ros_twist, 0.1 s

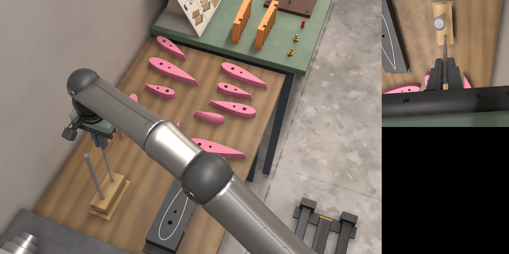R 702 -206 1010, 0 2 -100, 100 0 0, 7. Base. Camera 221 300 1985, 24 -53 -81, -92 -38 -2

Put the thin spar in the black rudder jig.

twist: {linear: {x: 0.000, y: -0.003, z: 0.028}, angular: {x: 0.00, y: 0.00, z: 0.00}}
gripper: {position: 0.000}
cmd_vel: {linear: {x: 0.000, y: 0.000}, angular: {z: 0.00}}
